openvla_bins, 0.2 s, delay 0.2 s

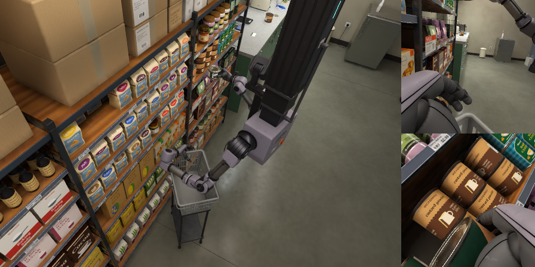R 100 -460 2042, -99 4 -15, -13 -74 66, 92, tips 17 -7 124, 25 100 125, 5 99 125, -17 112 119, -41 107 99. L -65 149 1896, 64 51 58, -14 81 -57, 83, tips 15 2 124, 25 -95 126, 5 -95 126, -15 -96 122, -38 -93 108. Base. Camera 2525, 8 -67 -74

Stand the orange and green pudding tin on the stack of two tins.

122 117 113 130 127 129 204 128 128 128 128 128 128 128 128 128 128 128 128 128 128 128 128 128 128 128 128 128 218 128 128 128 128 128 128 128 128 128 128 128 128 128 128 128 128 128 128
